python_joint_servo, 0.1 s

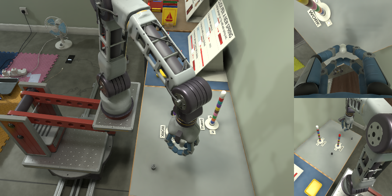R joints 49 8 105 0 66 -24, 622 -348 129, 0 -1 -100, 91 -42 1, 11, tips 19 -13 146, 18 14 147, -18 6 144, -18 -6 144. Torso joints 180. Camera 545 -725 771, -6 67 -74, 100 9 0
arm.servo_j([0.852, 0.141, 1.839, -0.004, 1.154, -0.413])
arm.gripper.move(0.011)
arm.move_thumb(0.019, -0.013, 0.146)
arm.move_index(0.018, 0.014, 0.147)
arm.move_middle(-0.018, 0.006, 0.144)
arm.move_ring(-0.018, -0.006, 0.144)
torso.move(0.180)

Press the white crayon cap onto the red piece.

arm.servo_j([0.807, 0.051, 1.858, -0.002, 1.231, -0.369])
arm.gripper.move(0.000)
arm.move_thumb(0.019, -0.004, 0.143)
arm.move_index(0.018, 0.000, 0.141)
arm.move_middle(-0.018, 0.000, 0.141)
arm.move_ring(-0.018, 0.000, 0.141)
